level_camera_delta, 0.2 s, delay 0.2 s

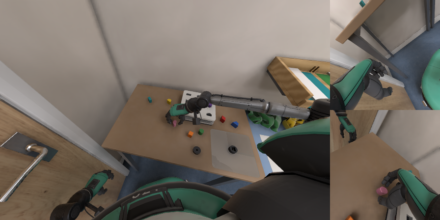R 65 520 333, 0 100 0, -97 0 26, 36, tips 15 21 125, 24 72 125, 6 72 125, -10 41 66, -22 39 59. L -289 708 62, -1 100 -1, -21 -1 -98, 40, tips 15 -19 125, 21 -74 125, 4 -74 125, -12 -75 122, -27 -77 109. Base. Camera 1353, 1 78 63, 100 -2 0

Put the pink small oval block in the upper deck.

R500501500500501500482t500510500i500490500m500489500r500500500l500500500 L500500500t501500499i500500500m500499500r500500500l500500500
